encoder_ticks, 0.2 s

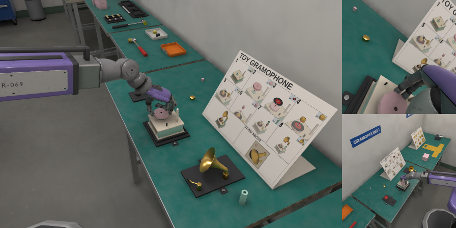R joints -9 76 46 -19 -43 29, 667 70 87, 0 -3 -100, 98 -18 0, 50, tips 15 14 122, 24 79 123, 6 79 123, -8 29 69, -17 31 61. Torso joints 712. Base. Camera 375 -658 692, 33 71 -62, 91 -42 -1
1946,2916,46,1832,1562,2379,50,15,14,122,24,79,123,6,79,123,-8,29,69,-17,31,61,712,0,0,2048

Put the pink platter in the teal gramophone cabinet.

1945,2907,47,1825,1572,2387,36,15,19,121,24,76,123,6,76,123,-8,29,68,-16,31,61,712,0,0,2048
